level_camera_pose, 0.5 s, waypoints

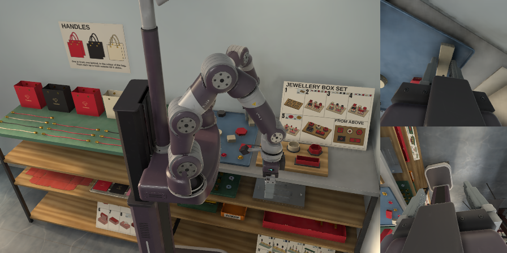R 220 871 893, 0 100 0, -15 0 -99, 94. L 273 1092 1642, 1 100 0, 100 -1 -2, 34. Base. Camera 1122, -3 57 82, 100 6 0
R555718473500600500485500401094 L568773661501600500600499498034 B500500500

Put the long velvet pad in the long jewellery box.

L568773660501600500600499498028
